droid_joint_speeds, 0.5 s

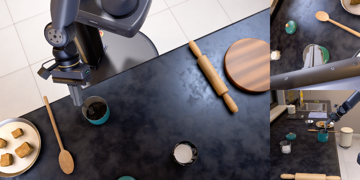R joints 96 23 115 -100 -23 -79, 98 -452 140, 32 -60 -73, -94 -14 -30, 1. Torso joints 530. Camera 334 -581 899, -10 28 -95, 94 34 0

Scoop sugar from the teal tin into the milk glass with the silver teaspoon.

[0.00, 0.03, 0.00, 0.07, 0.00, -0.08, 1.00, 0.000]
